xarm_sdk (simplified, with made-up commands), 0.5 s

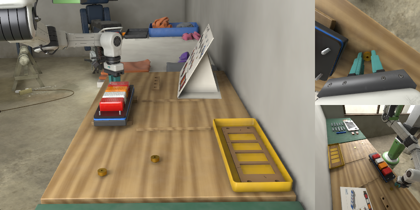R 404 616 19, 1 0 -100, -79 61 0, 24. Base. Camera 937 -939 533, -20 92 -35, 98 20 -3
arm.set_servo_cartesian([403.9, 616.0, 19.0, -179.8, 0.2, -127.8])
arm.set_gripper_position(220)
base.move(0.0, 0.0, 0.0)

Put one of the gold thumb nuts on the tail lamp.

arm.set_servo_cartesian([403.7, 616.0, 48.3, -179.8, 0.3, -127.8])
arm.set_gripper_position(2)
base.move(0.1, -0.1, 0.0)
